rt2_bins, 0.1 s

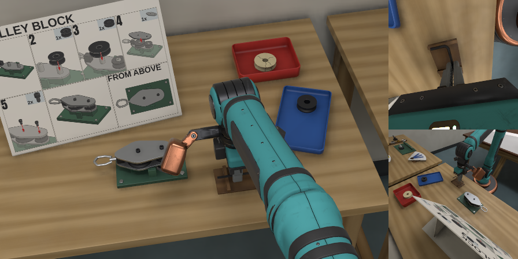R 358 -516 878, -1 -1 -100, -42 91 0, 4. Base. Camera 154 231 1877, 25 -63 -74, -95 -30 -6

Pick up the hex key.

0 132 127 133 115 148 146 255 128 128 128
